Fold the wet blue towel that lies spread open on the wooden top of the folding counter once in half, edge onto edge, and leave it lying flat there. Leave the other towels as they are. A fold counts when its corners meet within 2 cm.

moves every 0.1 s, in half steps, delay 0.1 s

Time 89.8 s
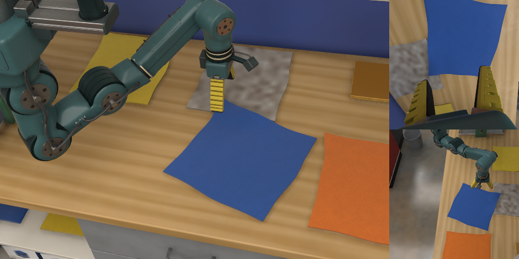C547 R492748506500600500472500404092e425713481

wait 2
R500502500e498496498
Re498490498
Re495484497
Re493480495
Re493480495
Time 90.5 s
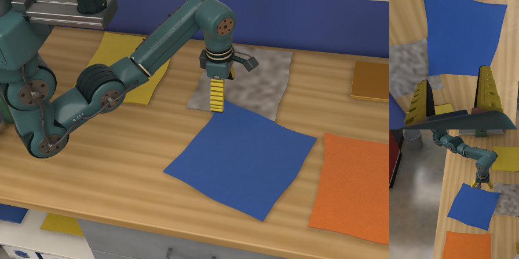C547 R492748506500600500473500404092e425710480

Re495484497
Re495486497
Re495486497
Re496488499
Re498490498
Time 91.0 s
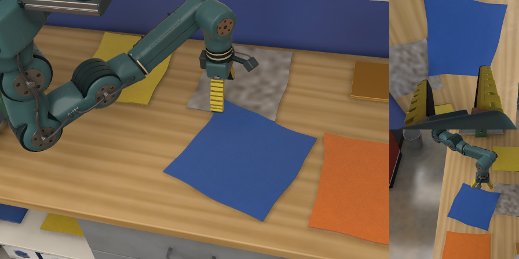C547 R492748506500600500473500404092e424706480

Re498492498
Re498492498
Re498492498
Re498492498
Re498494498
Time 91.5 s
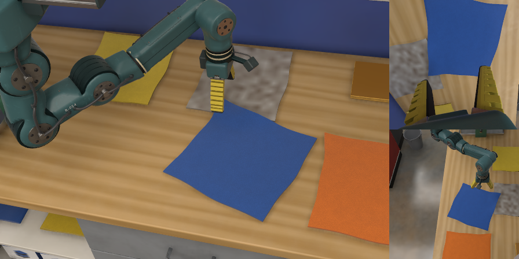C547 R492748506500600500473500404092e423703479

R500498500e498496498
Re498496498
Re498496498
Re500496500
hold
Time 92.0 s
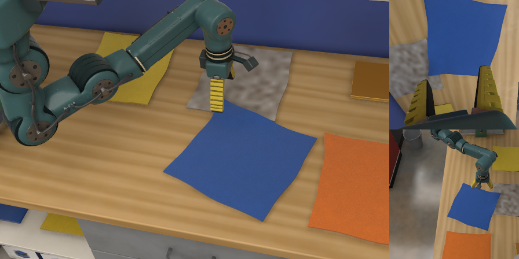C547 R492748506500600500473500404092e423702479

Re498498500
Re498498498
Re498498498
hold
hold
R501504496500502500472e500492498
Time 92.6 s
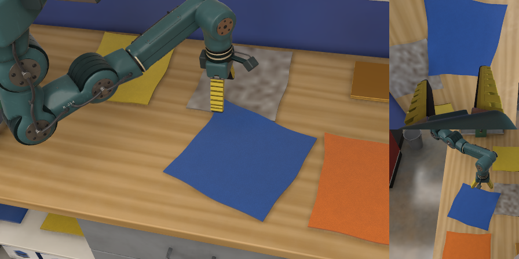C547 R492748506500600500473500404092e423702479

R509530478500512500500
R518558461500522500500
R520580450500530500500
R523586452500532500500
R519594454500528500500
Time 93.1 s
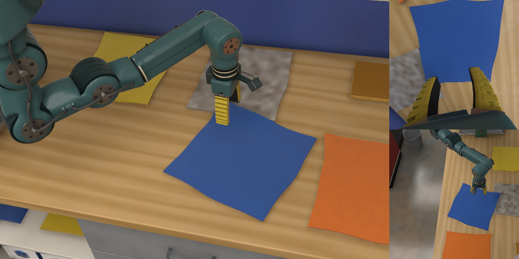C547 R496762497499600500455500410064e425706476

R518592461500520498500
R511580470500510498500
R509562480
R504534489
R502510498
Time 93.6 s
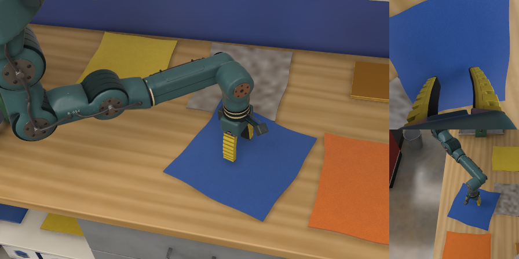C547 R499783489499600500445499417064e428711475

Re493508497
R500500500
hold
hold
R503502504500502500500
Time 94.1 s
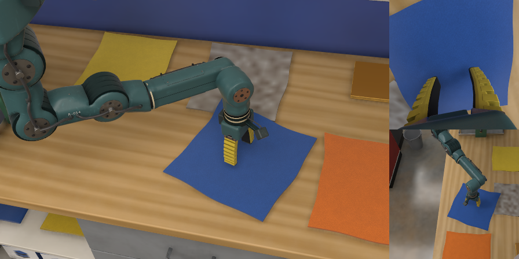C547 R499784488500600500445500417064e427712474

R505506505
R505508507500504498500
R505508507
R505508507500502500500
R505506507500502500500
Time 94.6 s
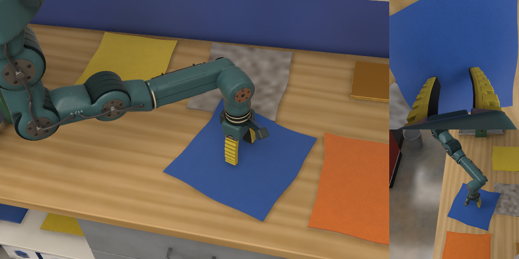C547 R501786490500600500443500418064e429712476

R503508506
R500512502
R500510500
R500510500
R500512500
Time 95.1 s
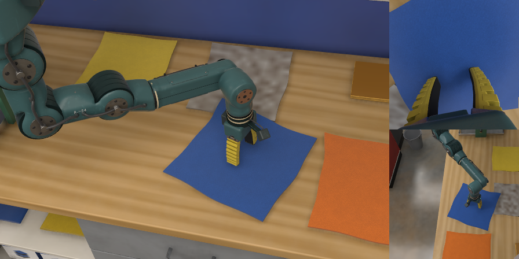C547 R501788491500600500442500419064e430713476

R500512500
R500510500
R500510500
R500512500
R500498500
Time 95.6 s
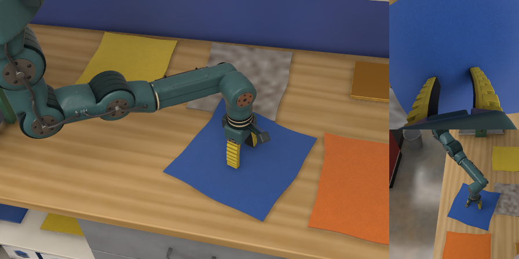C547 R501791491500600500442500419064e430713476

hold
hold
hold
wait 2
R500502500500502500490
R500502500500502500490
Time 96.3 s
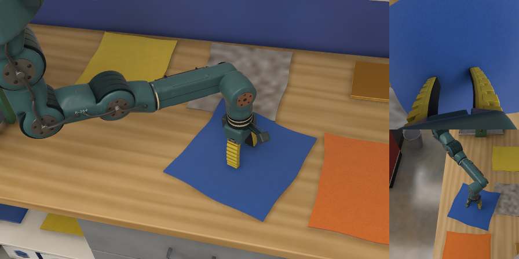C547 R501790491500600500442500419064e430713476

R500502500500500500490
R498504498500500500490
R498506498500500500490
R498506498500500500490
R498506500500500500490
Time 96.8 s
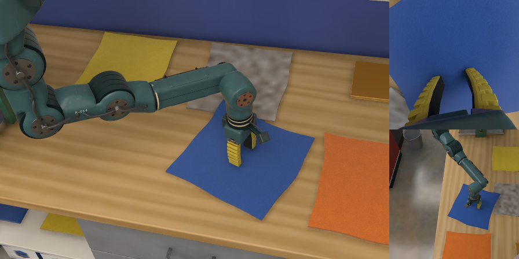C547 R502790491501600500441500419046e430713476

R498508500500500500490
R498508500500500500490
R498506498500500500490
R498506498500500502490
R498506500500500502490
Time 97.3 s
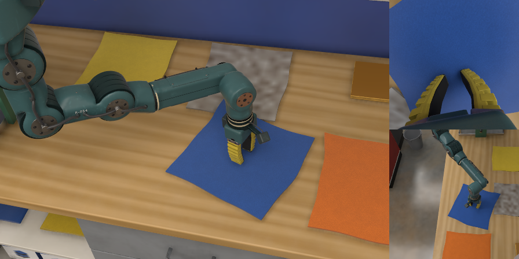C547 R502790491501600500441500419025e430713476

R498504500500500500490
R496504499500500500491
R498506498500500500492
R500504500500500500495
R500504500
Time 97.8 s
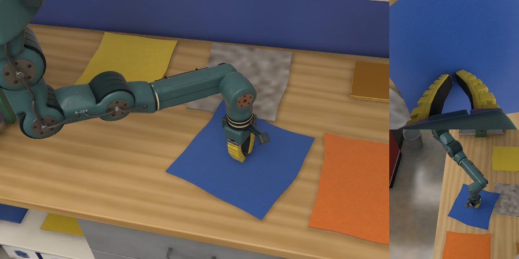C547 R501791491500600500441500419005e430714476

hold
R498504500
R498506500
hold
hold
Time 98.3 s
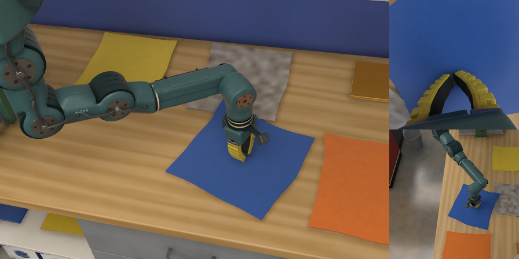C547 R501791491500600500441500419003e430714476

R498506500
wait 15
R498508500
hold
R498506500
hold
hold
R498504500
hold
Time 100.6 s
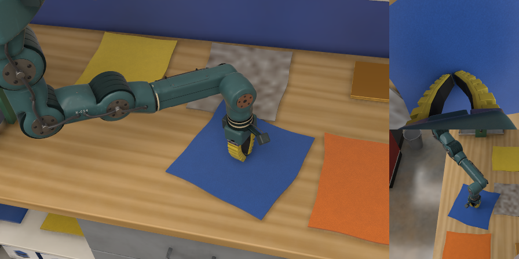C547 R501791491500600500441500419003e430714476

hold
R498506500
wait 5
R498484498496498503500
R495468495493498507500
R497460494491498507495
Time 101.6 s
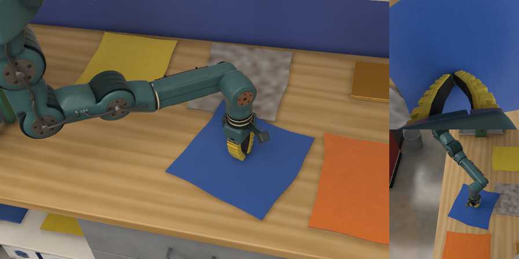C547 R501788490498600497442497419002e431713477

R497460494491498507500
R498476498495500505500
hold
hold
R502510502504500497540
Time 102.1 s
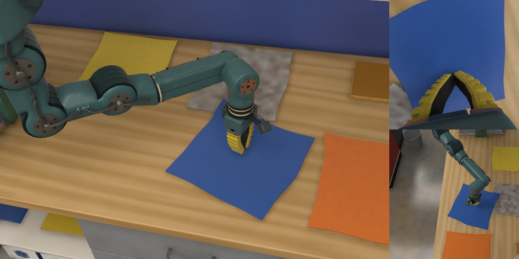C547 R500782490495600493442491419000e432711478

R503518506507500495540
R503522506509500493540
R505520505509500493540
R502512502505500495540
R500504500502502498540
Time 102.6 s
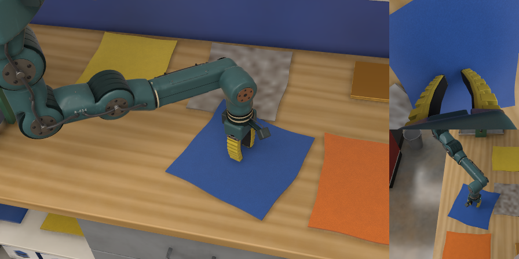C547 R501787491500600500442500418047e430713476

R500500500500502500540
R500500500500500500530
hold
hold
hold
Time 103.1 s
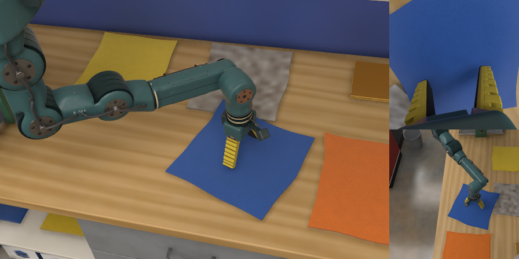C547 R501787491500600500442500419092e430713476

R500504500
R500510498
R498512498500498502500
R498512498
R500510500
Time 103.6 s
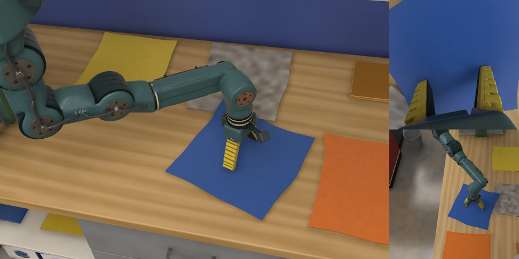C547 R501790491499600500442500418092e430713476

R500512500
R500512500
R500510500
R500510500
R500514500
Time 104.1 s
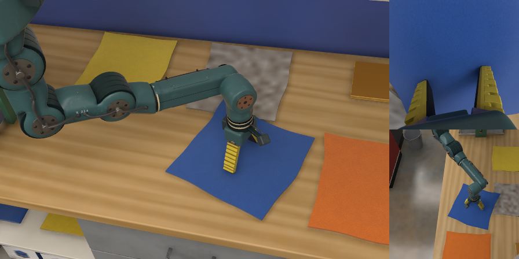C547 R501792491500600500442500418092e431714476

R500498500
R498498498
hold
hold
hold
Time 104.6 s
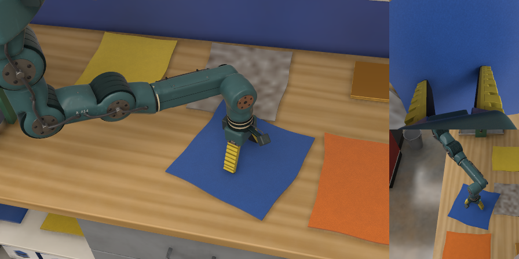C547 R501792491500600500442500418092e431714476

hold
R500502500500500500490
R498502500500500500490
R498504498500500500490
R498506498500500500490
R498506498500500500490
R496508499500500500490
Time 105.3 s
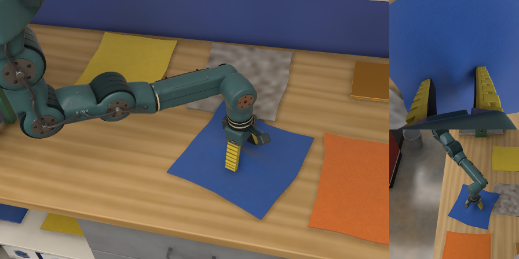C547 R502791491500600500442500418076e430714476

R496506499500500502490
R496506499500500502490
R496506501500500500490
R494506499500500500490
R496506499500500502490
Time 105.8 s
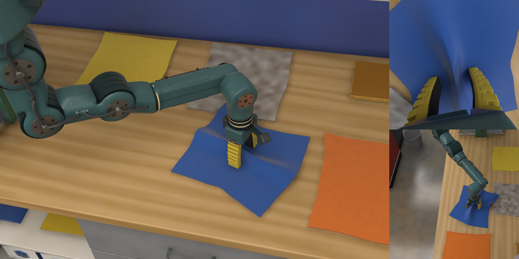C547 R502790491500600500442500418057e430714476

R496506499500500502490
R496506501500500500490
R496506499500500500490
R496506499500500500490
R498506500500500500490
